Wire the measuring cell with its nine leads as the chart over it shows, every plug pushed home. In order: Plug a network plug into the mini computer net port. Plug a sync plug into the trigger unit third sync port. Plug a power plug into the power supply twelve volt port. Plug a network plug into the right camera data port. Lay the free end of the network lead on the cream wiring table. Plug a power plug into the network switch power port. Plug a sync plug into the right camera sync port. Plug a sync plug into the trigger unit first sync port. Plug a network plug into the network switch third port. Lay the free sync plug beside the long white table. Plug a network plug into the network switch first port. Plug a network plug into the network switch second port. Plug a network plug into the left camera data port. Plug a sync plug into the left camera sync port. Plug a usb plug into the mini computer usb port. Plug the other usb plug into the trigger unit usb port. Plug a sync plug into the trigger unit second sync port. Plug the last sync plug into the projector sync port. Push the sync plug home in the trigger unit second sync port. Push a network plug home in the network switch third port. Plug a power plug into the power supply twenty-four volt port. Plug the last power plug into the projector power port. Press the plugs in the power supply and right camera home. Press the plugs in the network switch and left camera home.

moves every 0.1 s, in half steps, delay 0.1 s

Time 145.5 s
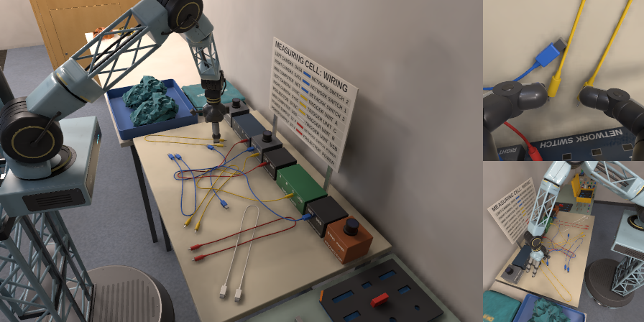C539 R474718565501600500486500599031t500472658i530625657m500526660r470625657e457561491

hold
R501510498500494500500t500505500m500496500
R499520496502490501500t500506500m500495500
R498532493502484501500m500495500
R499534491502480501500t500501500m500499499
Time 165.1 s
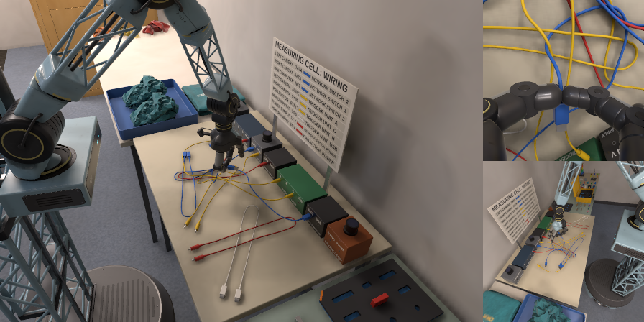C539 R488706499501600502532497595000t500487657i530595676m500507660r470595676e454536451

R500498580502460501500
R501500578502458501500
R501500578502458501500
R502500580501458498500
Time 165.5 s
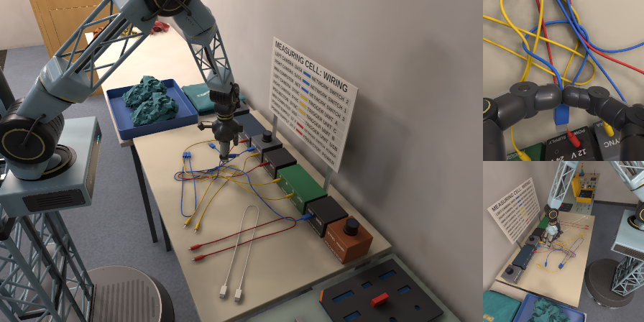C539 R488706515500600503503497600000t500487657i530595676m500507660r470595676e457541455

R503500576501458498500
R502502572502460501500
R504504562502462501500
R503504551502466501500
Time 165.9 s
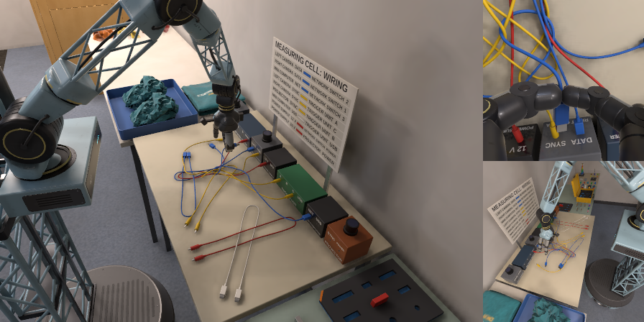C539 R488706531499600503474497597000t500487657i530595676m500507660r470595676e461547460

R501500536501474498500
R502500521501484498500
hold
R501500503t500506497i500499500m500490494
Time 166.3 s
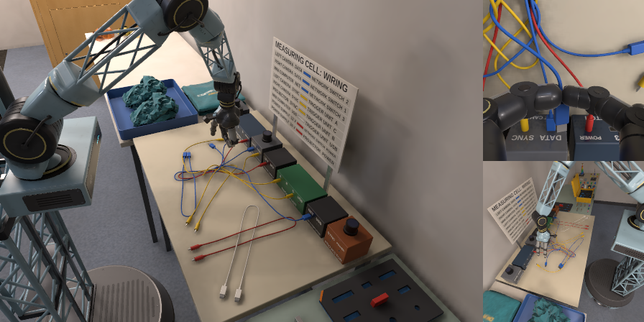C539 R489707538499600503458497591000t500487657i530595676m500507660r470595676e464551463

Rt500504498m500494496r500499501
R499498502500500500500t500503498i500501500m500495497r500501500
Ri500502499
Ri500503499r500502499
R496502507r500502499
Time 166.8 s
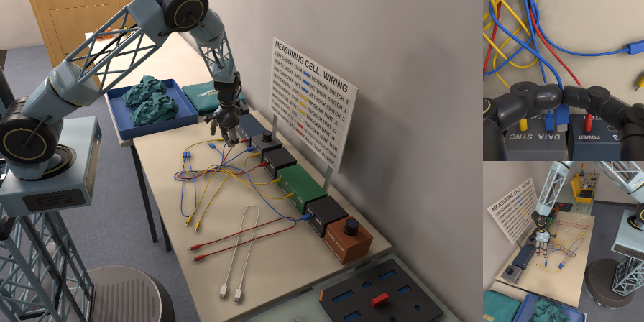C539 R489706538499600503458497591000t500487658i530595676m500507660r470595676e464551463

R492502518501500503500
R487504536501500504500
R484506550502500507500
R481510559502500507500e519538521
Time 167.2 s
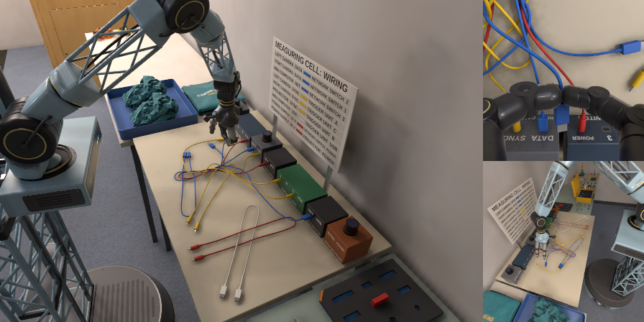C539 R487707541498600504458496591000t500487658i530597675m500507660r470597675e464553464

R485514562504500508500e521542521
R488518563505500510500
R495524563505500510500
R505532556504500508500
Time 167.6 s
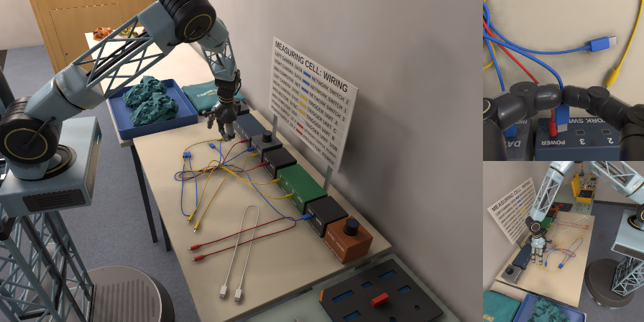C539 R484710554492600506459492591000t500487658i530597675m500507660r470597675e468561469

R517538545505500506500
R524536531
R524530518503500503500
R517520512
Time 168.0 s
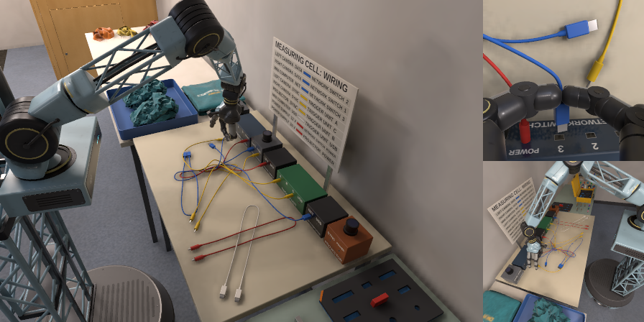C539 R487717564487599508459488590000t500486658i530597675m500507660r470597675e472572474

R513514506
R505506504
hold
hold
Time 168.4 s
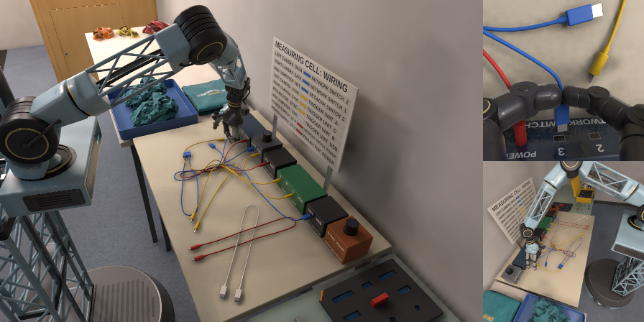C539 R489720565486599508459487590000t500486657i530597675m500507660r470597675e474577475

hold
R507500498506502502500
R511498497513502506500
R516498497515502507500
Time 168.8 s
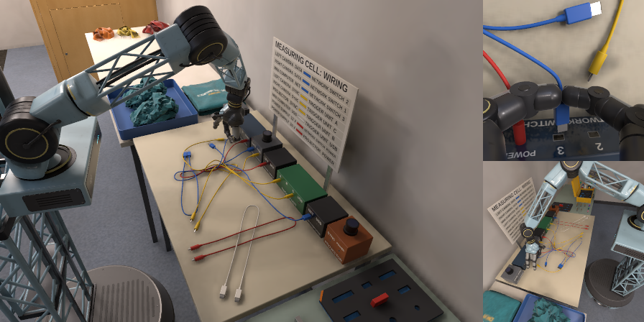C539 R490720565486598511460484590000t500486657i530597675m500507660r470597675e474577474

R513498500511502504500
R507500504506500502500t500503499
R505502506m500494497
R505506504i500499500m500495497
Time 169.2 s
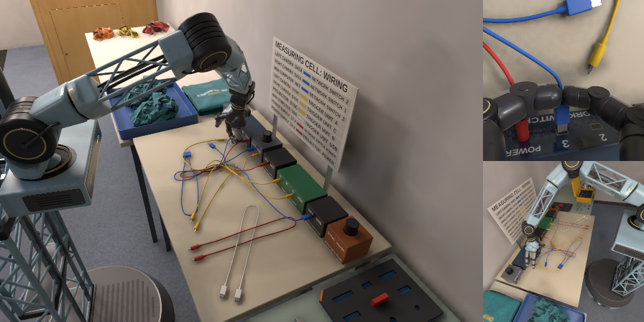C539 R492720566483597517461478589000t500486658i530597675m500507660r470597675e478579468

R505506504
R505502506500498500500t500504498m500494496r500499500
R506498506500496500500t500505498i500499501m500492496
R507496504502492501500t500506497m500491495r500499501
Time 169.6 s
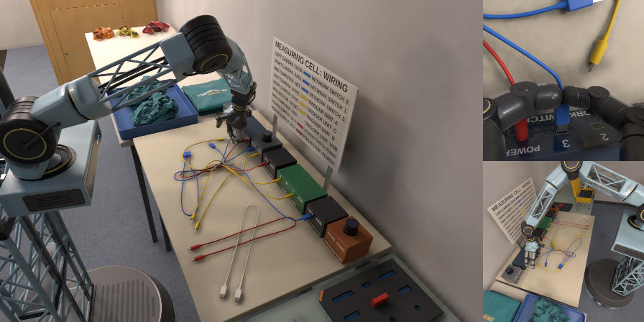C539 R493720566483597517460478589000t500486658i530596675m500507660r470596675e478581468

R507496504502492501500m500490494
Rt500507496m500489493r500499501
Rt500508496i500499500m500488493
hold
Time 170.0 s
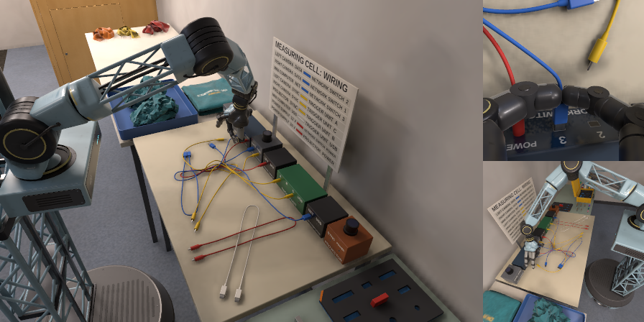C539 R493720567482597517457477587000t500487658i530595676m500507660r470596676e479582468

hold
R503498503486498491500
R505498506473498485500
R505496512477496486500
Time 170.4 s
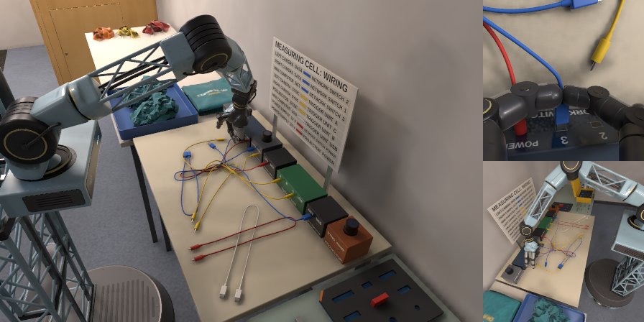C539 R493720567485598511456483588000t500487658i530595676m500507661r470595676e477581470

R510498507489494494500
R518496504497492497500
R520498509501492498500
R513498511500494500500
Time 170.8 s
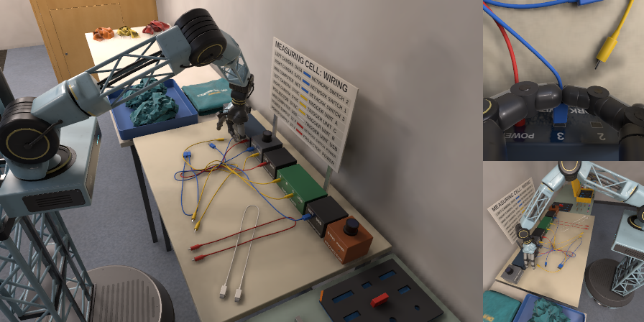C539 R495720567488599503452492588000t500487659i530595676m500507661r470595676e473580479

R517498507
hold
hold
R509498505
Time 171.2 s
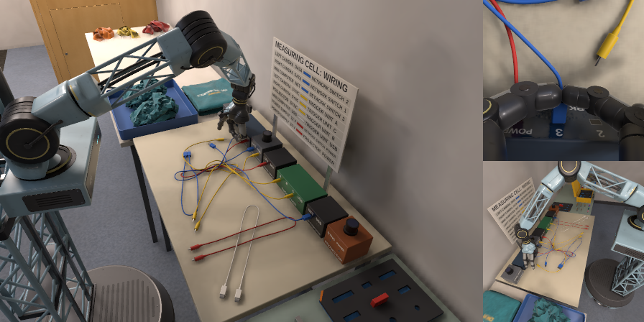C539 R496720568488599503451492587000t500487659i530595676m500507661r470595676e474581479

hold
hold
R503498503
R500498500t500505496i500508496m500493494r500507496
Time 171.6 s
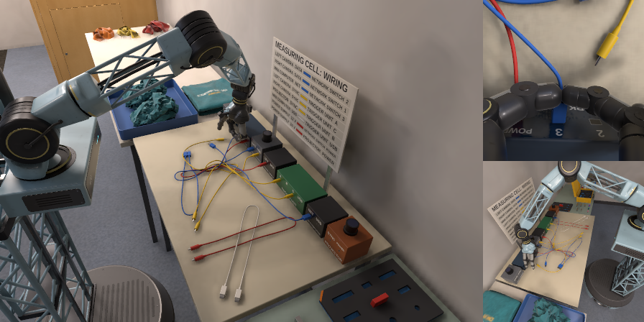C539 R496720568488599503451492587000t500487659i530595676m500507661r470595676e474581479

R498498499t500499498i500517491m500502497r500517491
R496498499t500495499i500525484m500508499r500528482
R496496499i500517489m500509500
R496492499t500495500i500514490r500514489
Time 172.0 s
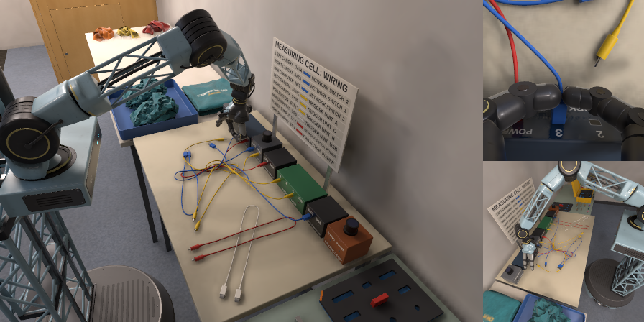C539 R495720568488599503451492587003t500485658i530613666m500511659r470616665e474580479

R492486498498500499500i500508494
R484482497499502497500t500499500i500506495m500501500
R463478505498506493500i500502498
R443480515497510489500t500499500i500503497m500501500e464452528
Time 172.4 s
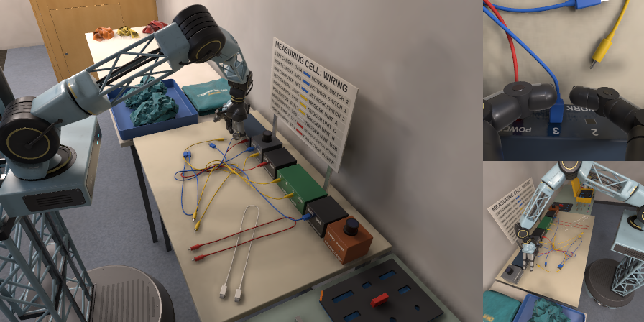C539 R493717568490599503452493587012t500481657i530622659m500516660r470624658e473577479

R427488525496512486500t500495500m500505500e454454546
R426498529495512488500t500492500m500508500e449462555
R439508527497508491500t500491501m500509500e453474555
R454514519498506493500
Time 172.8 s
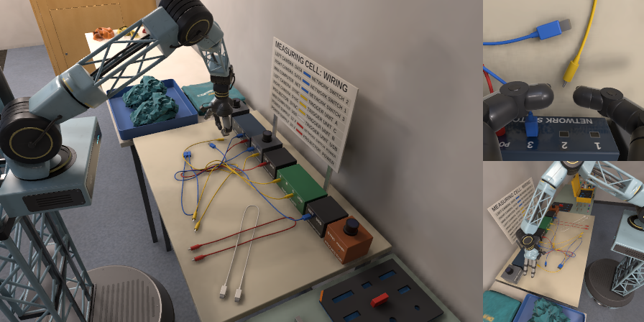C539 R479715573498600501459499591022t500476657i530622659m500521660r470624657e464568487

R476516511t500496500
R491514503
R500510500500500500500
hold
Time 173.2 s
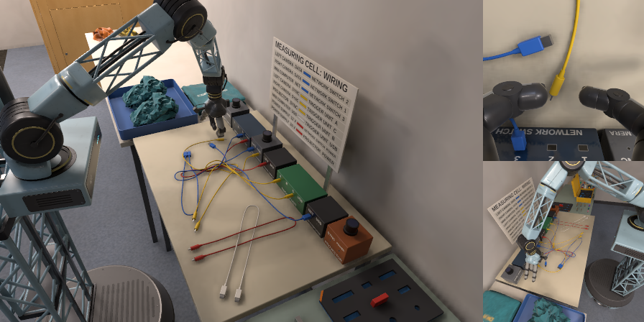C539 R475718574501600500460500592031t500472657i530622659m500526660r470624657e459567494

hold
hold
R498508499500506500500t500504500i500502498m500498500
R496520499500514500500t500507500m500495500
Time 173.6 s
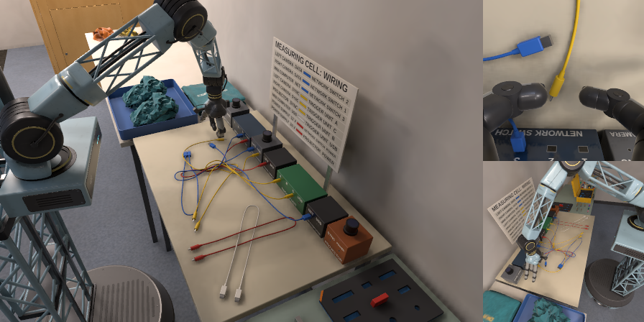C539 R475719575501600500461500592031t500472657i530622659m500526660r470624657e459568494

R494530498500524500500
R495534496500528500500i500503497m500495500
R495532496500524500500m500495500
R496528499500516500500t500502500
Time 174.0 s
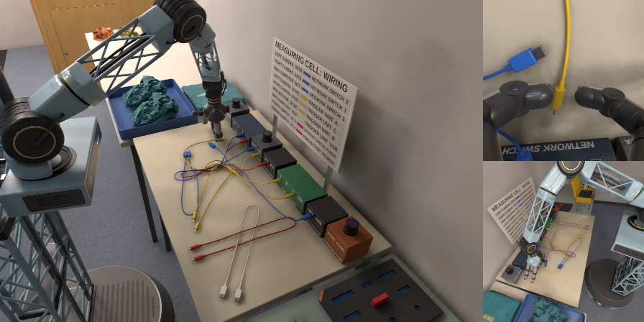C539 R474725574501600500477500597020t500478658i530621660m500521660r470624657e458570497

R497520501500508500500t500502500m500497500
R500514500t500500499i500503497m500498499
Rt500502498i500501499m500494497r500498502
Rt500501500i500504496m500499500r500500499
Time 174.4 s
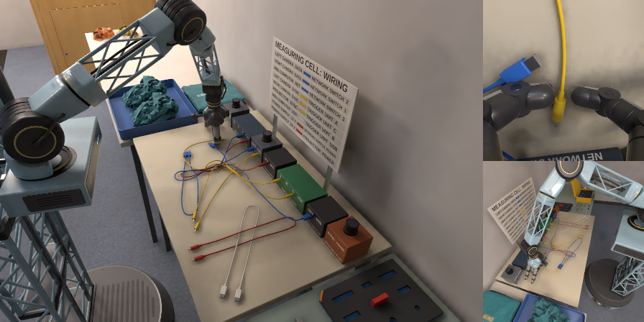C539 R473729574500600499482501598015t500479657i530620661m500517660r470624657e458572500

Rt500501500i500504497m500498499r500499500
Rt500503499i500501499m500495498r500497502
Rt500501501i500504496m500500501r500504497
Rt500504501i500503497m500497502
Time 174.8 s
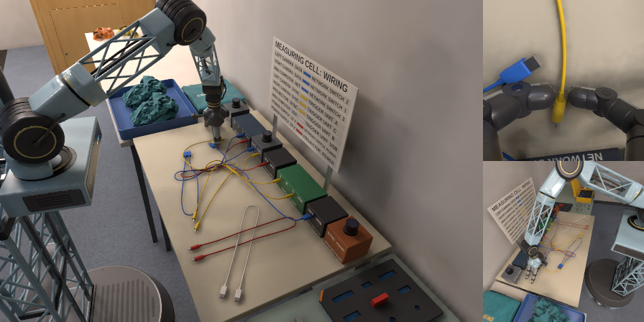C539 R473729574500600500482500598009t500481657i530621660m500513658r470618663e458573500

Rt500504501m500498502
Rt500505501m500496501
Rt500505500m500495500
Rt500505500m500495500
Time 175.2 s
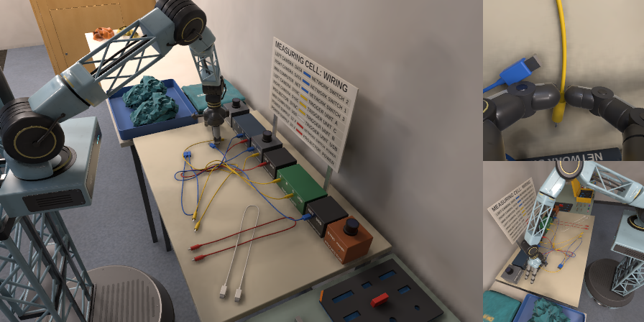C539 R473729574500600500481500598002t500485658i530624657m500511660r470622659e458572500

Rt500504500
R500496500t500501499i500499501m500497498r500501498
R500492500t500501498i500495504m500496497r500499501
R500482500t500503497i500493506m500493496r500498502
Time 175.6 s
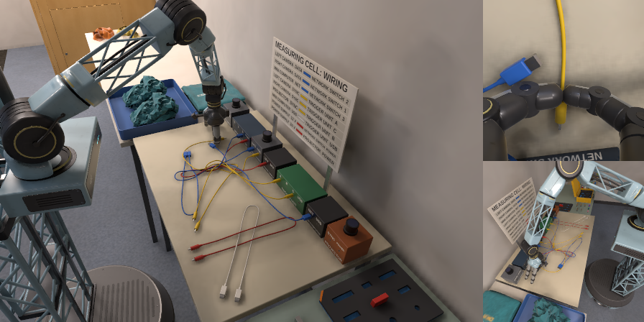C539 R473728574500600500481501598000t500487658i530624657m500508661r470621660e458572500

R501474498t500504498i500492506r500497502
R501470498t500505498i500492506m500493497r500496503
R501472498i500492506m500492496r500496503
R500482500t500506497i500492505m500491495r500493505
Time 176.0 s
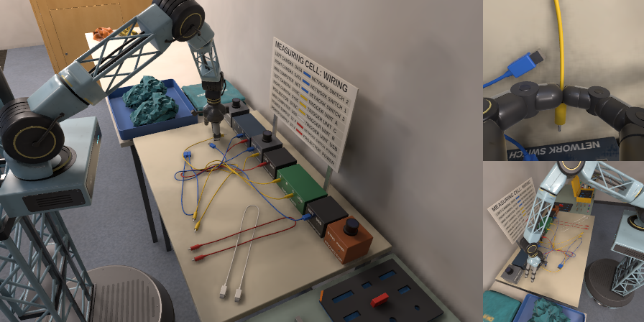C539 R473723574501600500481500598000t500487658i530615664m500508660r470617663e457569498

R500492500i500492505m500490494r500492506
Ri500492505r500492505
Rt500507496i500493504m500489493r500493504
Ri500493504m500488493r500495503
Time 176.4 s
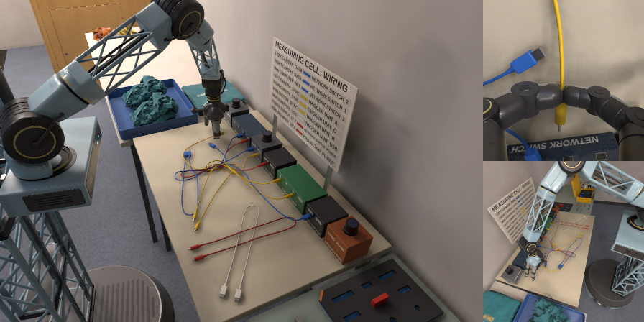C539 R473722574500600500481500598000t500487658i530606671m500508660r470609669e457568497

Ri500492504r500493504
Ri500493503r500492504
hold
Ri500497502r500495502
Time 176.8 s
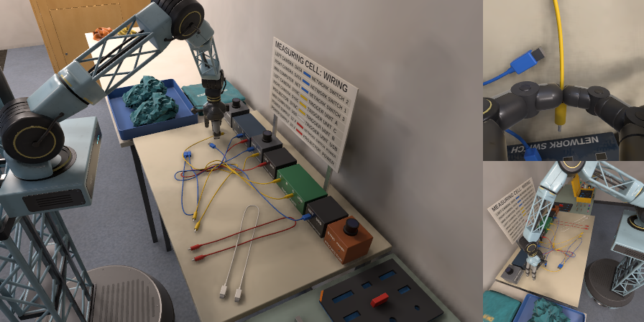C539 R473722574500600500481501598000t500487658i530597675m500508660r470600674e457568497

Rr500495502
hold
hold
hold
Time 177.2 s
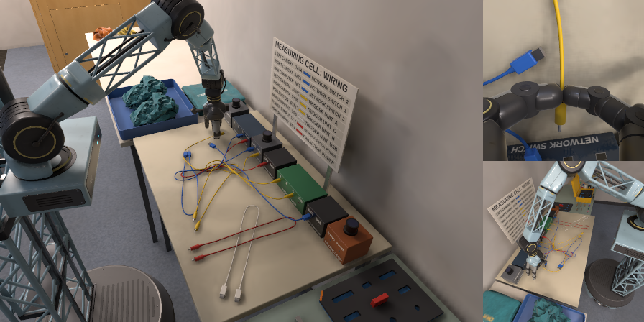C539 R473722574500600500481501598000t500487658i530595676m500508660r470595676e457568497

hold
hold
hold
hold
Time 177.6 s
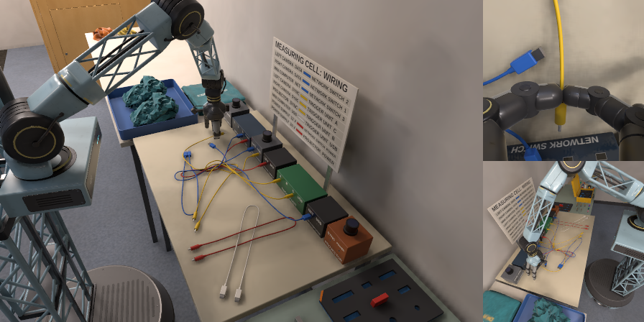C539 R473722574500600500481501598000t500487658i530595676m500508660r470595676e457568497

hold
hold
hold
hold
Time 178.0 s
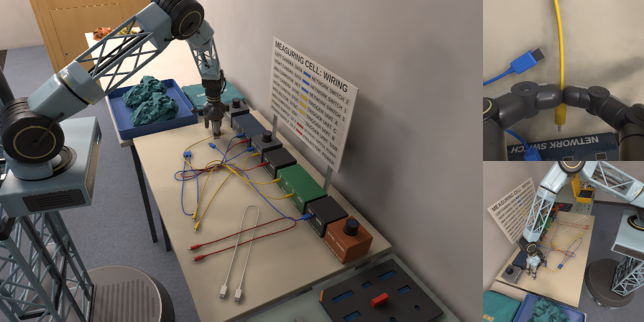C539 R473722574500600500481501598000t500487658i530595676m500508660r470595676e457568497

hold
hold
R500486500
R493474502500496500500
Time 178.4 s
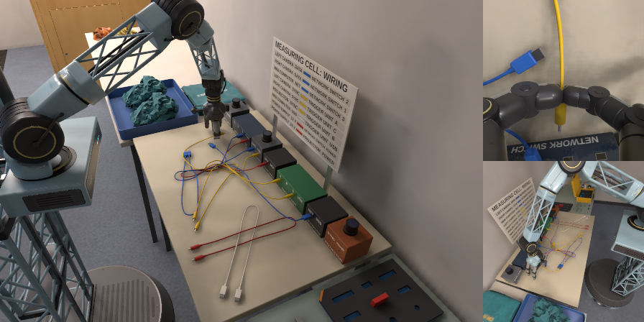C539 R473722574500600500481501598000t500487658i530595676m500508660r470595676e457568497

R469470505502480501500
R441478509502462501500
R423486511504446501500e495488494
R414494513503434503500
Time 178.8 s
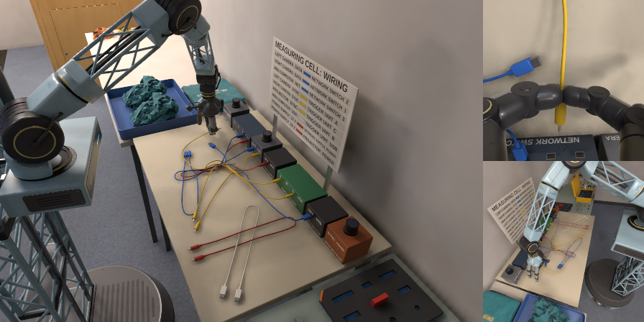C539 R466716575500600501464499593000t500487658i530595676m500508660r470595676e455564496

R413500510503428503500
R411500510503426503500
R411500503503426503500
R414500494501428504500
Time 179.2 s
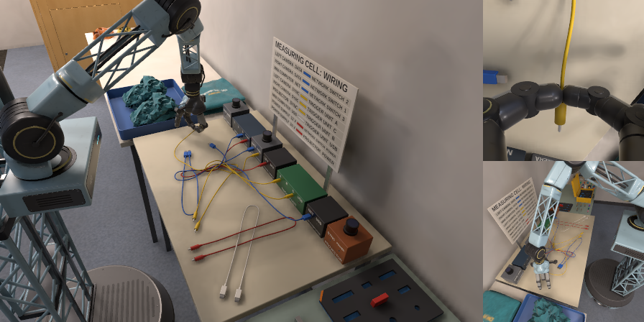C539 R447716578498600503423496564000t500487658i530595676m500508660r470595676e455563496

R416500488501428504500
R412498485501428504500e511512497
R412500485501428504500
R412500485501428504500
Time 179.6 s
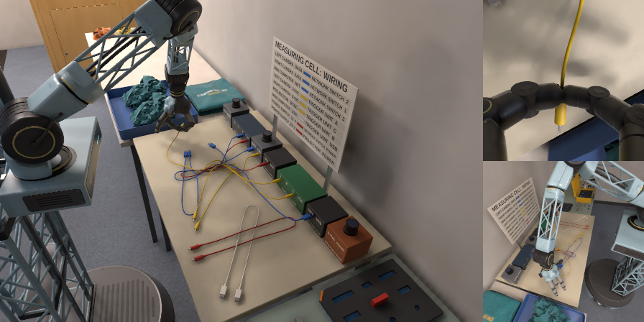C539 R430716575494600501402494517000t500487658i530595676m500508660r470595676e456565496

R412502487500426506500
R410498486498426506500
R414498481498428506500
R413500477499430504500
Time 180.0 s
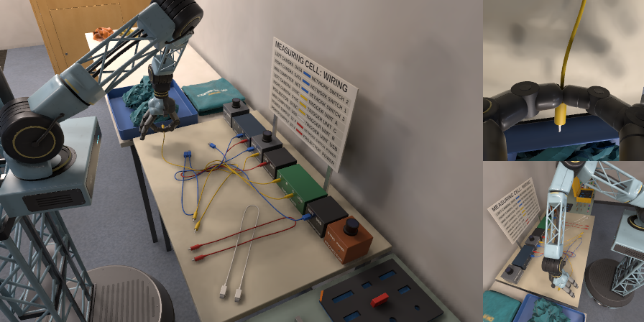C539 R412716572492600497407491465000t500487658i530595676m500508660r470595676e456568499

R415502471499432504500e495520522
R422502469497436503500
R444500472497450503500
R471502480499464502500
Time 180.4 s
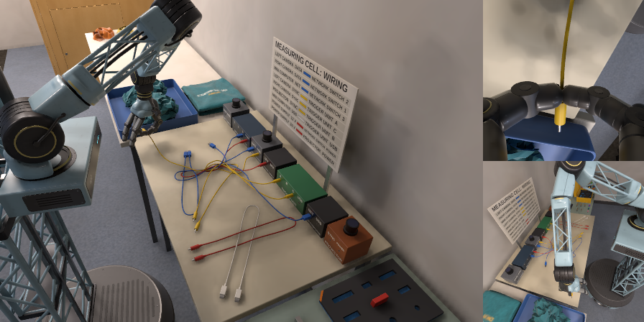C539 R395716566492599492433489427000t500487658i530595676m500508660r470595676e455571503

R511514493499482502500
R541530504
R539544508497500501500
R518548504
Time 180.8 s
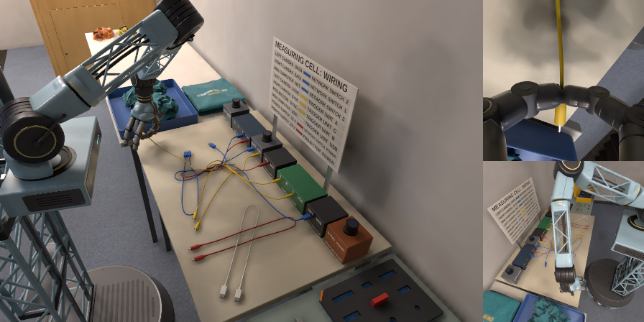C539 R398720566492599490442487419000t500487658i530595676m500508660r470595676e456574504

R502540501
R500526500503500499500e501518509
R501512498t500504497i500507496m500493495r500508497
Rt500498499i500517491m500502498r500517491
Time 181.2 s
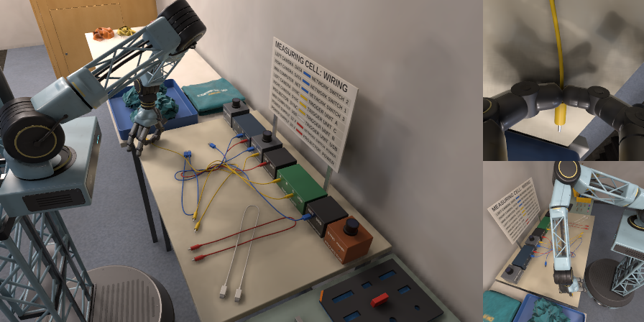C539 R399728566492599490443487419000t500487658i530595676m500508660r470595676e457580506

Rt500494500i500527482m500509499r500522487
Rt500493500i500522485m500510500r500517489
Ri500512490m500509501r500515488
Ri500507494m500504501r500510492
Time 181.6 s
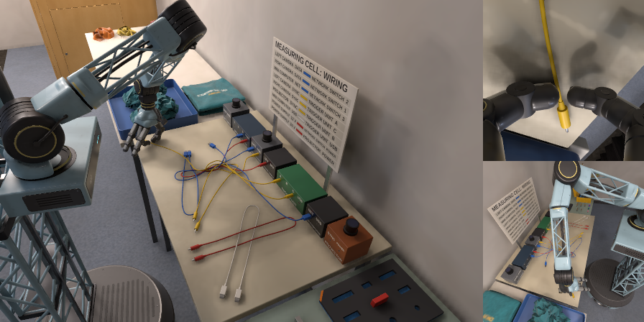C539 R399728566492599490442488419010t500482658i530621661m500515660r470617664e457580506

Ri500503497
R500498500t500499500
R498492499t500499500m500501500
R498482499t500499500
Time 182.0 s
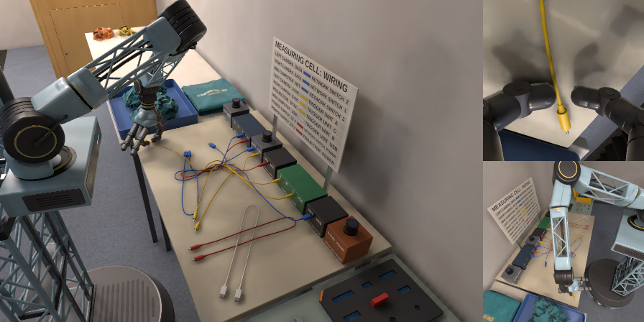C539 R399728566492599490442488419014t500480658i530624657m500518660r470625657e457580506

R498468499506500495500t500495500m500505500
R500458500511500493500t500492500m500508500
R499458497514500490500t500492500
R499466497514500490500m500505500
